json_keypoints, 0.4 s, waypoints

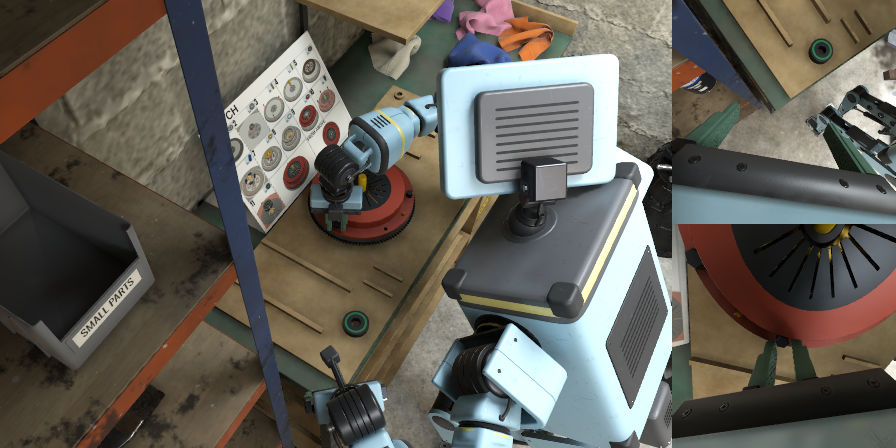R 530 46 72, 0 0 -100, -86 -51 0, 21. L 289 398 154, 33 -35 -88, -72 -70 0, 110. Base. Camera 89 724 1237, 31 -48 -82, -84 -55 0
{"right": {"points": [530.1, 45.7, 192.0, 547.8, 56.4, 72.0, 512.7, 35.9, 71.9]}, "left": {"points": [248.9, 439.7, 259.6, 241.9, 353.0, 154.5, 335.3, 443.4, 154.1]}, "base": [0.0, 0.0, 0.000]}

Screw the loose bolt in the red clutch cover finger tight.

{"right": {"points": [530.2, 45.9, 191.6, 539.0, 51.3, 71.6, 521.7, 41.2, 71.6]}, "left": {"points": [248.8, 439.8, 259.6, 241.8, 353.1, 154.4, 335.3, 443.5, 154.0]}, "base": [0.2, -0.6, -0.001]}
